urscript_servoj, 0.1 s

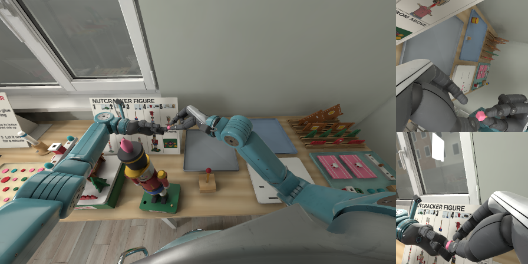R joints 19 23 -27 130 25 -56 65, 451 -30 292, 22 81 -54, 96 -9 25, 0, tips 15 39 125, 16 56 126, 6 44 66. L joints 56 8 -31 39 109 -99 55, 480 16 264, -60 -69 39, -18 60 78, 14, tips 15 -27 124, 16 -67 125, 6 -44 74. Torso joints 418. Base. Head -16 48. Camera 111 -22 623, 64 -18 -74, -28 -96 0
servoj([0.3293, 0.3931, -0.4715, 2.2760, 0.4406, -0.9854, 1.1387]) # right
rq_move(255) # right
set_thumb([0.015, 0.039, 0.125]) # right
set_index([0.016, 0.056, 0.126]) # right
set_middle([0.006, 0.044, 0.066]) # right
servoj([0.9698, 0.1375, -0.5433, 0.6884, 1.9076, -1.7206, 0.9643]) # left
rq_move(219) # left
set_thumb([0.015, -0.027, 0.124]) # left
set_index([0.016, -0.067, 0.125]) # left
set_middle([0.006, -0.044, 0.074]) # left
set_torso([0.418])
set_base([0.000, 0.000, 0.0000])
set_head([-0.2787, 0.8394])

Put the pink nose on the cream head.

servoj([0.3308, 0.3933, -0.4712, 2.2757, 0.4415, -0.9860, 1.1389]) # right
set_thumb([0.015, 0.046, 0.123]) # right
set_index([0.017, 0.049, 0.124]) # right
servoj([0.9204, 0.1513, -0.5334, 0.7889, 1.9236, -1.6826, 1.0573]) # left
rq_move(217) # left
set_thumb([0.015, -0.026, 0.124]) # left
set_index([0.015, -0.068, 0.125]) # left
set_middle([0.006, -0.043, 0.074]) # left
